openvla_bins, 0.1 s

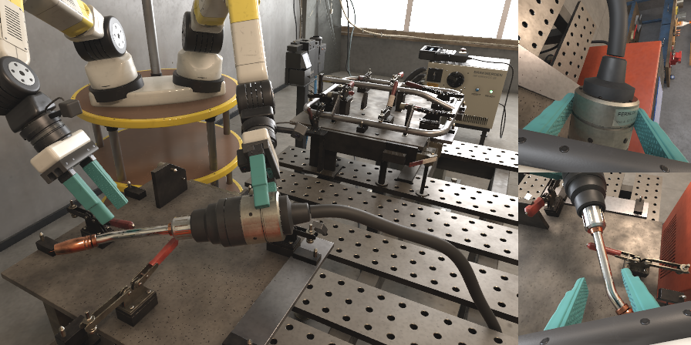R -263 63 752, 57 78 24, -11 36 -93, 50. L 15 70 733, 8 84 -53, -23 -50 -84, 85. Camera 742, -1 -88 -48

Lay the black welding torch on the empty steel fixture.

129 129 128 128 128 128 117 128 128 128 128 128 128 171
